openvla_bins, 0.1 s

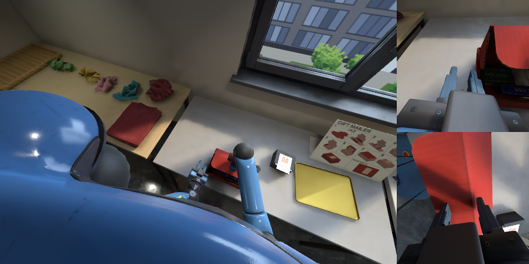R 192 173 802, 6 42 91, 41 -84 36, 52. L 24 187 873, 27 -52 81, 90 44 -2, 24. Base. Camera 1746, 0 -53 -85

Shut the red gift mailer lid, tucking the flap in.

128 128 128 128 128 128 140 124 123 129 125 116 129 64 128 128 128
